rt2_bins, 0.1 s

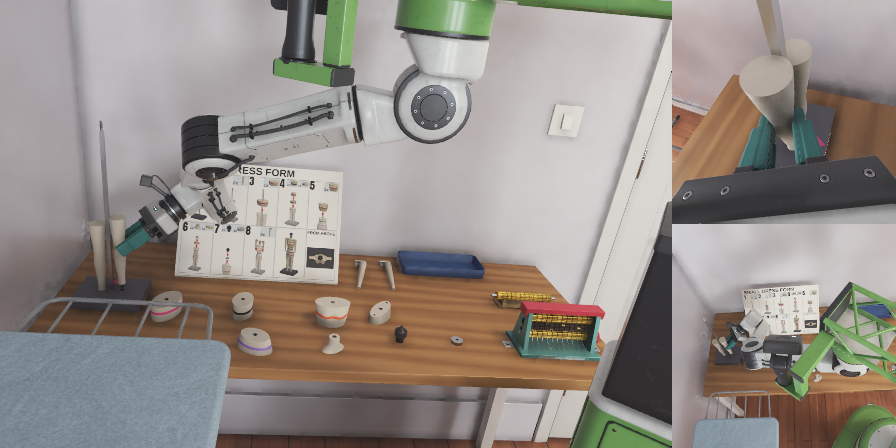R 950 125 135, 35 75 -56, 91 -42 0, 23. Base. Camera -2 776 683, 48 -79 -38, -82 -56 10

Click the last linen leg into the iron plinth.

0 128 128 126 128 128 128 255 128 128 128
